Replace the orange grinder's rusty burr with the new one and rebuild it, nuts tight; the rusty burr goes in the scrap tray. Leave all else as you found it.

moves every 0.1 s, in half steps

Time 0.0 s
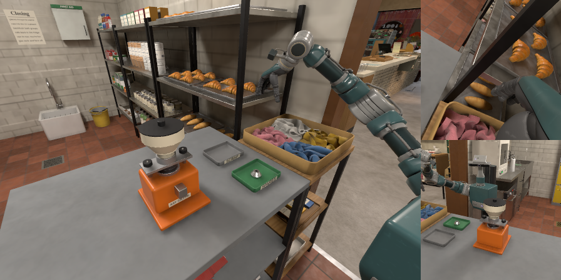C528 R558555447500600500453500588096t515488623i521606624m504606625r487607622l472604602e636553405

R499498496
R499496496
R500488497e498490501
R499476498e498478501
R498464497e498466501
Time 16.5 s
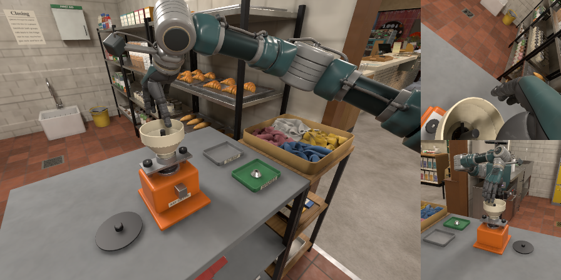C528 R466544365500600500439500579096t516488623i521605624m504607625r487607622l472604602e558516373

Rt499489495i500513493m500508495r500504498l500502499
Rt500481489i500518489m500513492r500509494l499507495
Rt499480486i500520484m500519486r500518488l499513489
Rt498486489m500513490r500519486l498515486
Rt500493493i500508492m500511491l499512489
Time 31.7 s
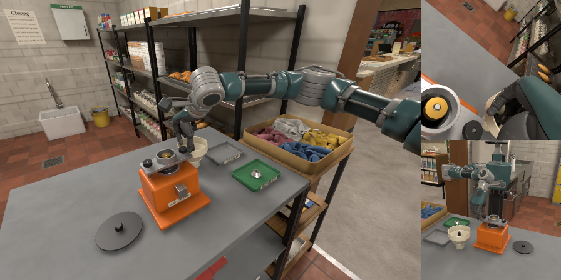C528 R479574380500600500438500579021t514521624i515570625m506543575r490540566l478539560e573532389

Rt496508499
Rt501501500
hold
hold
hold
R500498497t501499500
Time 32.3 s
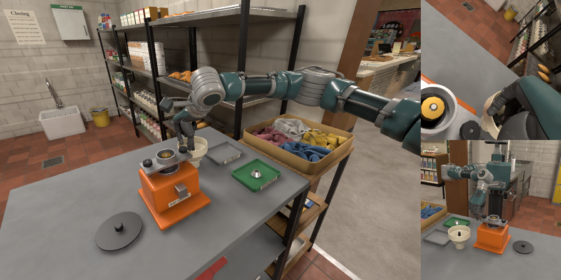C528 R479575380500600500438500579018t514524624i515570625m506543575r490540566l478539560e574532389

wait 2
R502498496
hold
R507498490
R525498465
R535498444e510494504
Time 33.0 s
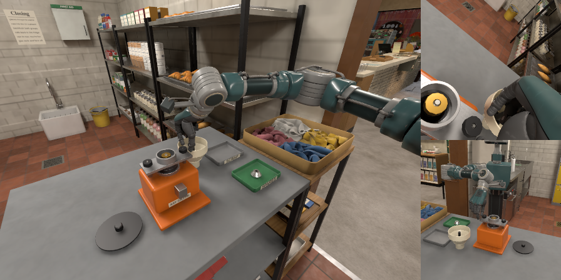C528 R481574377500600500438500578019t515523624i515570625m506543575r490540566l478539560e574532390

R511498451e492494494
R480500467e473498484
R463500467e460498475
R460500467
R455500499i502491499
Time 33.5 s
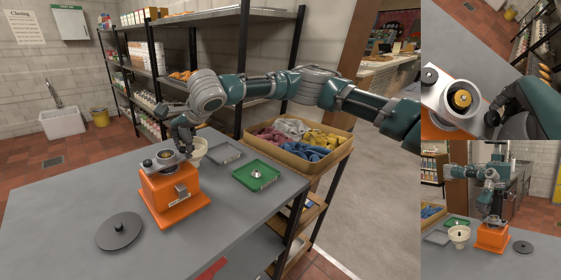C528 R478574369500600500439500579022t515523624i514576626m506543575r490540566l478539560e568530386

R460498539i501491499
R490498548i500498500
R523500533i500501500
R538500528
R540500525t493503500
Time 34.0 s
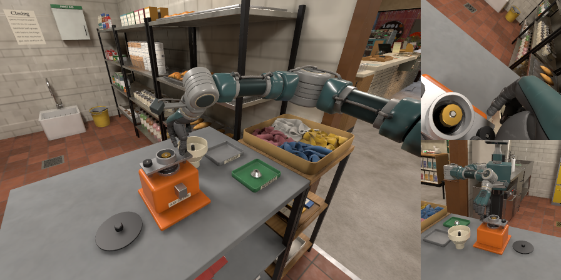C528 R476574376500600500438500578024t522518625i515570625m506543575r490540566l478539560e570532387

R548500496t490507499e531494518
R545500460t493509499
R511498451t499502500
R477498461t502500500
R463500467
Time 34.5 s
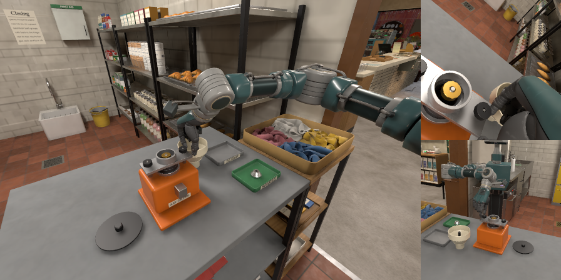C528 R482574372500600501439499579020t514524624i514574625m506543575r490540566l478539560e573531389

R460500467t501499500
R456500500i502491500
R460498539i501492499
R492498546i500498500e508500506
R525500532
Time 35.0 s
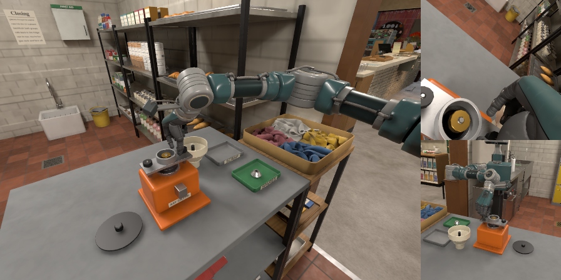C528 R473574374500600500438500578019t517522625i516569625m506543575r490540566l478539560e567531385

R538498528t498501500
R539500526i500501500
R547500497t491507499
R543500459t493509498
R511498448t499502499
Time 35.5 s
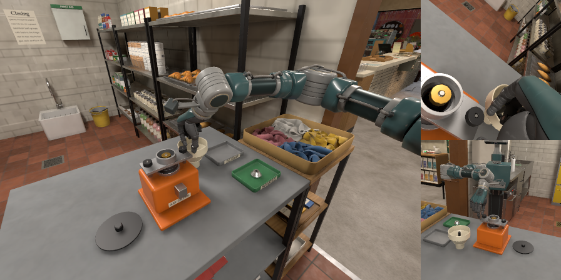C528 R484574375500600500438500579018t513524624i516570625m506543575r490540566l478539560e575531390

R477498461e472494482
R464500465t503498501e464494477
R461500468i501495500e464498477
R456500500i502491499e471504481
R460498539i501492499e485506490
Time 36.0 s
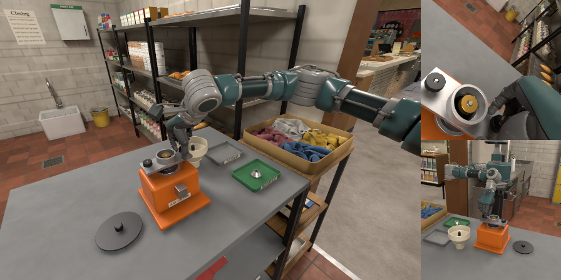C528 R475574369500600501438500578019t515523625i515571626m506543575r490540566l478539560e567530385

R492500546i500498500e508502506
R525500532i500501501e526502519
R538498528
R540500525t492502499
R545500495t490507499
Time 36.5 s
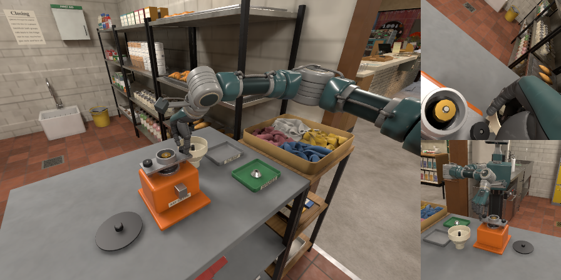C528 R478574378500600500438500578025t518517625i516571626m506543575r490540566l478539560e573531389

R543500459t493509498i499500499
R511498448t499502500
R477498461t502500500
R463500467
R461500468t502499500i502495500
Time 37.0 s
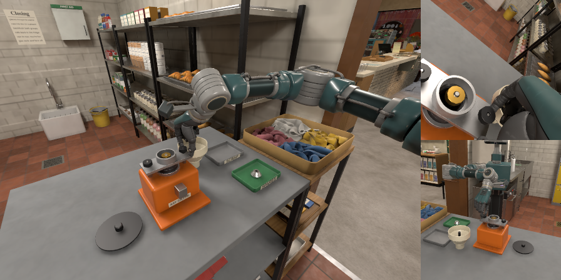C528 R480574371500600501439499579022t514524624i513578626m506543575r490540566l478539560e570531387

R458498502i502491500e474496481
R461498540i501492499
R492498546i500498500
R523500530i500501500
R538498528
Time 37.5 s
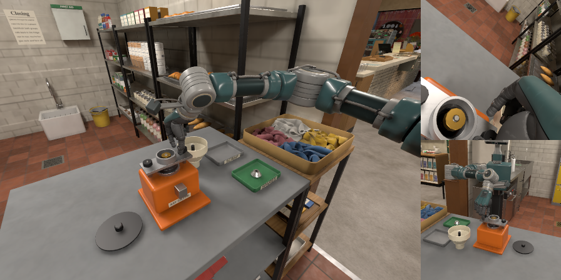C528 R474574375500600500438500578020t522521625i515569625m506543575r490540566l478539560e569531386

R535500533t492503500
R523502527t490507499
Rt493510499
R499500496t499504500
Rt502500500
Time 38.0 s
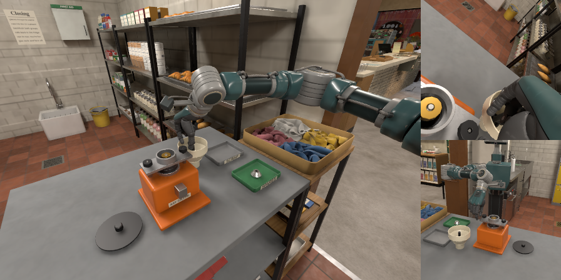C528 R479574381500600500438500579017t512525624i516570625m506543575r490540566l478539560e574532389

hold
hold
R516498482t501499500
R536498451e515492507
R527498444
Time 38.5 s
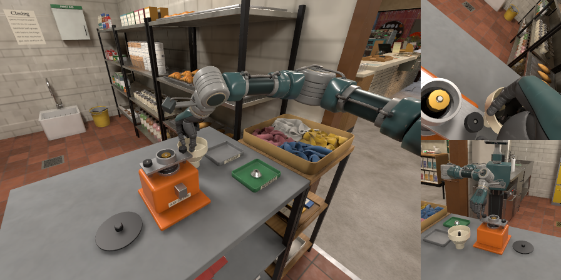C528 R482574376500600500438500578018t515524624i516570625m506543575r490540566l478539560e575531390

R494498459
R468500470
R461500462
R457500481i502493499
R454498522i502490499
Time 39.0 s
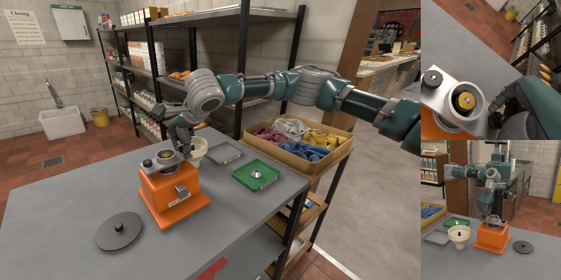C528 R476574368500600500438500579020t515523624i515573626m506543575r490540566l478539560e567530385

R473498547i500496499
R510500540i499500500
R533500529e532498522
R537500531t495502500
R542500512t491505499
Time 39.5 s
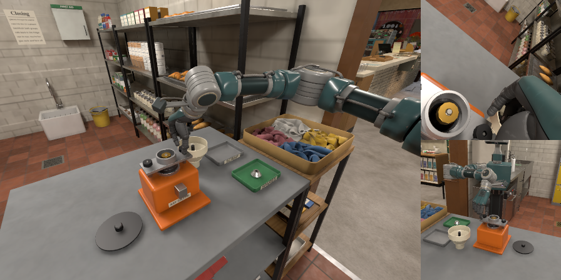C528 R477574377500600500438500578026t521516625i515570625m506543575r490540566l478539560e571531388

R550502474t491509499
R529500450t498505499
R491498456t501501500
R465498464t502499500
R464500462e462494475
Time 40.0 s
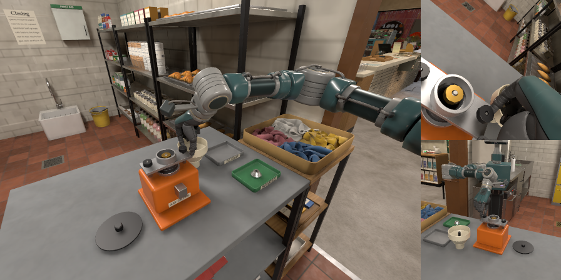C528 R481574371500600501439499579021t514524624i513577626m506543575r490540566l478539560e571531388

R464500485i502492499e468494478
R458498526i502491499
R475498549i500497500
R509500538i499500500
R532500528
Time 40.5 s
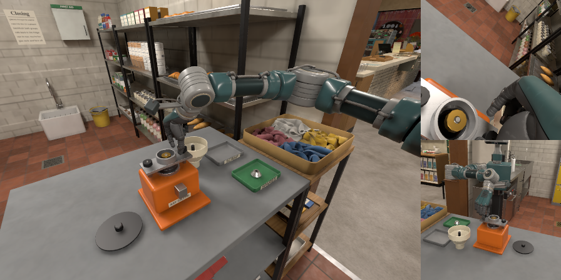C528 R474574375500600500438500578021t518520625i515569625m506543575r490540566l478539560e568531386

R537500531t496503500i500501500
R524500513500502500500t495508499
R505502473500502500500t498509499
R495502455501502499500t500503499
R496498470
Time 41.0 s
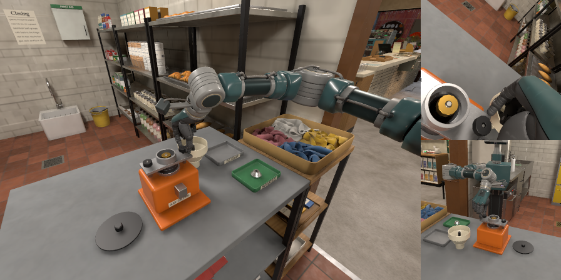C528 R478574374500600500439500579017t513525624i515570625m506543575r490540566l478539560e571531387

R500498492t502499500
hold
Rt501503500i500496500
hold
Rt500503500i500496500
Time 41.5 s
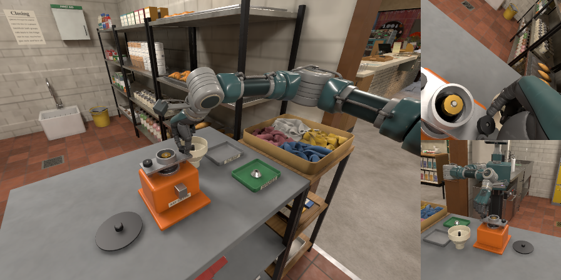C528 R478574374501600500439500579014t515526624i515568625m506543575r490540566l478539560e570531387

Rt500503500i500496500
Ri500496500
Rt500499500i500499500
Rt500508498i501491497m500500498r500501498l501500499
Rt501518495i502482494m500500497r500500497l501500497
Rt502523493i503478492m500500497r500500497
Rm500500497r500500497l501500497
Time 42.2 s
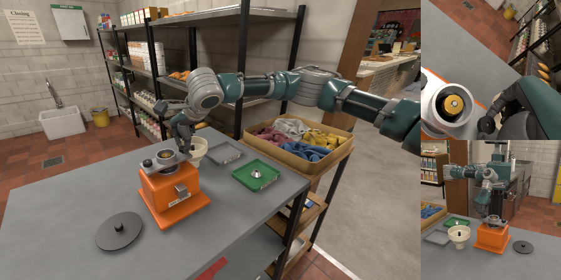C528 R478574374501600500439500579010t515529624i515564625m506543572r490540563l479539557e570531387

Rt502523492i504478492m500500497r500500497l501500497
Rm500500497r500500497
Rm500500497r500500497l500500498
Rm500500497r500501497l500500498
hold
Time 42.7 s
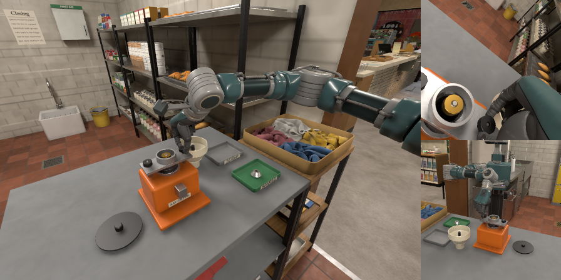C528 R478574373501600500439500579009t516529624i516564625m507544567r490540559l479540553e570531387

Rm500500497r500501498l500501498
hold
hold
Rm500501498r499501499l500501499
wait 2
R499496499r500501499l500501499
R499494499
R500490497500490500500
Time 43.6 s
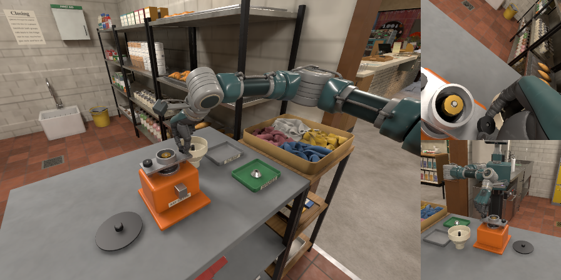C528 R478574374501600500439500579010t515529624i516564625m507545563r490542556l478542551e570531387

R500488497500476500500e518494510
R500490497500448503500e539504524
R500488497500428503500e545508526
R501488499500446500500e531508518
R500478497
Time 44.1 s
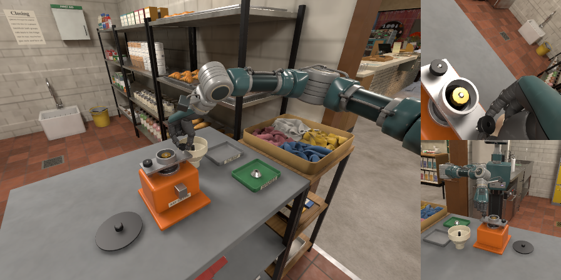C528 R478571374500600500412500548010t514529624i516564625m507545563r490542556l478542551e578532392

R499472496500496500500
R504474496
R517486500500504500500
R532504505500510500500
R552534511500516500500
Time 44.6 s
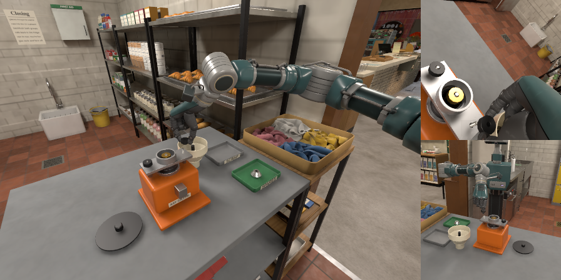C528 R481567374500600500413500549010t514529624i516564625m507545563r490542556l478542551e580530393

R566560514500520500500
R573576516500522500500t504522493r500501500
R570582513500524500500e552530520
R565588513500524500500
R558590511501524499500
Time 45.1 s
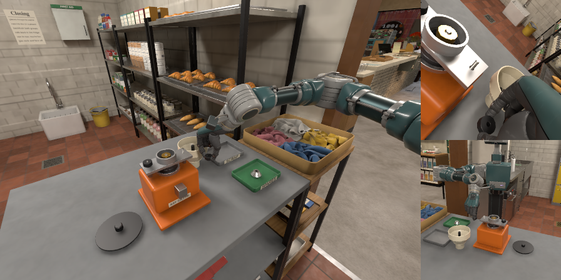C528 R499587379499600500425499566010t515529624i516564625m507545563r490543556l478542551e594538398

R551596510500524497500
R541596508499522499500
R525584503500518500500e508540500
R513566499500512500500e497526497
R503542497
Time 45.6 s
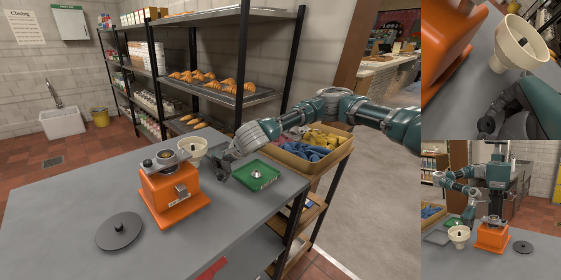C528 R508610381500600500437500578010t515529624i516564625m507545563r490543556l478542551e598549399

R500522497501502499500t504523492
R500506497
R500502497
hold
hold
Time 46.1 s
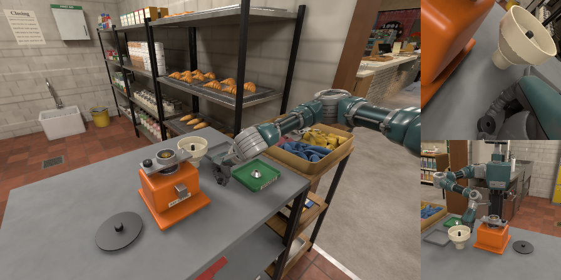C528 R508613381500600500438500579010t515529624i516564625m507545563r490543556l478542551e597550399

R501500499t503517495i502484495
R501498499t501506499i501494499
Rt500499500i500501500
Ri500501500
Rt500498500i500501500
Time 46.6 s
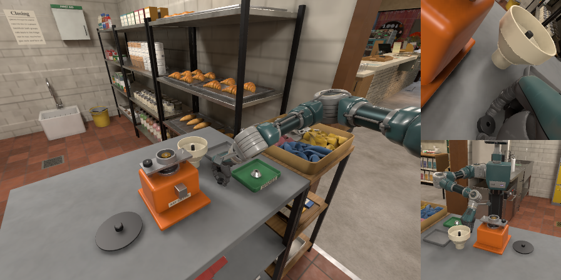C528 R508613381500600500438500579013t516527624i516566625m507545563r490543556l478542551e597550399

Rt500498500i500502500
Rt500494500i500505500m500500502r500499501l500499501
Rt500492500i500509500m500499506r500500503
Ri500506500m500498507r500499504l501498505
Ri499504500m500499507r500497505l501499503
